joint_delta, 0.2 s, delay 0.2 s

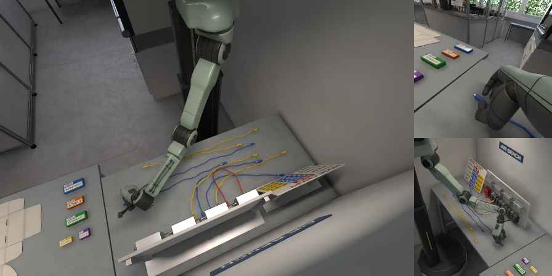R joints 51 37 51 -40 -85 126, 386 -610 890, 15 -38 -91, -97 -25 -6, 5, tips 22 39 128, 24 74 131, 8 52 89, -13 48 79. Torso joints 739. Base. Camera 731 -271 1968, -46 16 -87, 36 93 -1

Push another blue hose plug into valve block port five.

R500511473495506517499t499500500i500500500m500500500r500500500 B500500500
